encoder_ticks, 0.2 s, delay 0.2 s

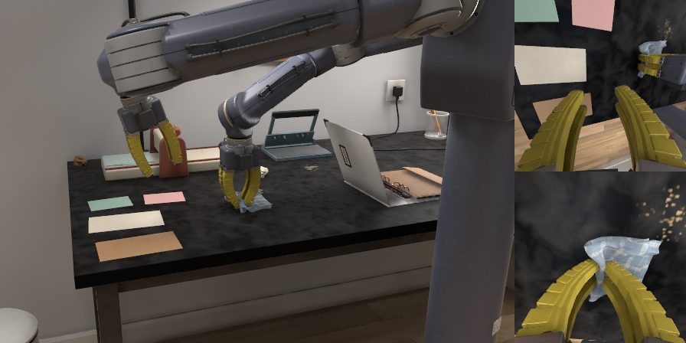R joints 77 -14 -118 64 109 -74 124, 523 197 766, 0 0 -100, -36 -93 0, 5. L joints 65 60 -75 90 124 -96 38, 564 399 902, -9 -29 -95, -28 -91 30, 51. Camera -435 1034 1256, 70 -65 -30, -68 -73 0
2921,1884,709,2774,3290,1206,3454,5,2792,2727,1190,3067,3459,959,2483,51

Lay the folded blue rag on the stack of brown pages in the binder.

2936,1889,714,2794,3298,1199,3466,0,2792,2727,1190,3067,3459,960,2482,50
